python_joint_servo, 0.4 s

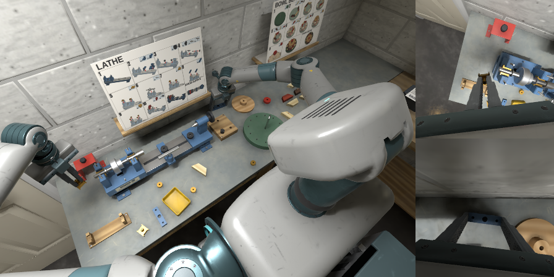R joints 77 42 -100 77 -106 61 -130, 729 -338 15, 21 -3 -98, -13 -99 0, 85. L joints 90 65 -89 107 91 -91 69, 559 414 225, 0 0 -100, 45 -89 0, 11. Torso joints 809. Base. Camera 49 220 926, 47 -34 -82, -57 -82 1
right.servo_j([1.340, 0.725, -1.745, 1.352, -1.851, 1.066, -2.277])
right.gripper.move(0.085)
left.servo_j([1.578, 1.135, -1.546, 1.865, 1.581, -1.596, 1.200])
left.gripper.move(0.011)
torso.move(0.809)
base.move(0.000, 0.000, 0.000)

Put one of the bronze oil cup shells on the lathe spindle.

right.servo_j([1.342, 0.726, -1.744, 1.356, -1.851, 1.068, -2.275])
right.gripper.move(0.075)
left.servo_j([1.600, 1.060, -1.540, 1.848, 1.594, -1.612, 0.940])
left.gripper.move(0.000)
torso.move(0.808)
